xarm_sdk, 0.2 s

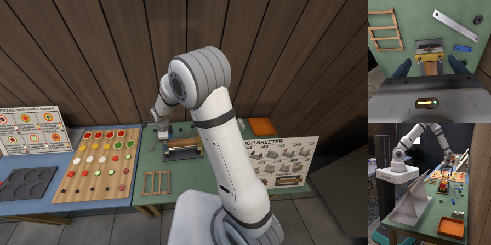R 402 355 146, 0 0 -100, 95 32 0, 98. Base. Camera 0 166 810, 64 13 -76, 20 -98 0
arm.set_servo_cartesian([402.3, 355.5, 145.7, 179.8, 0.0, 108.4])
arm.set_gripper_position(755)
base.move(0.0, 0.0, 0.0)

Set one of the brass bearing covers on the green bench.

arm.set_servo_cartesian([402.4, 355.5, 128.5, 179.7, -0.1, 108.4])
base.move(0.2, 0.0, 0.0)
